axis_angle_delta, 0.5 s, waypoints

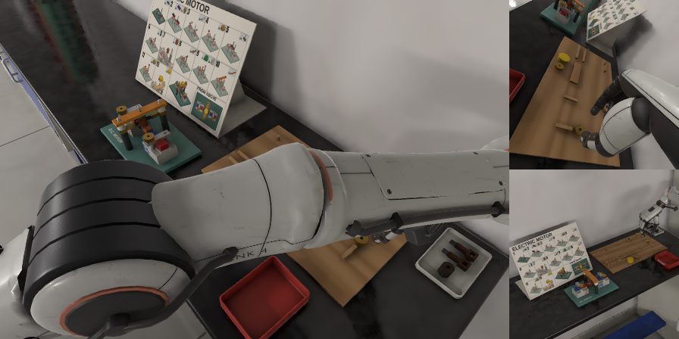R 633 -379 77, 2 4 -100, 59 81 4, 22, tips 22 36 177, 22 97 178, 9 62 105, -14 57 94, -30 56 85. Base. Camera 216 -368 606, 60 33 -73, 47 -88 -1

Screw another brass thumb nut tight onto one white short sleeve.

position: 0.1 0.0 -1.4; gripper: 1.5; thumb: 0.0 0.6 -0.1; index: 0.0 -0.7 -0.1; middle: 0.0 0.0 -0.2; ring: 0.0 0.0 -0.2; little: 0.1 0.0 -0.2
base: 0.0 0.0 0.0
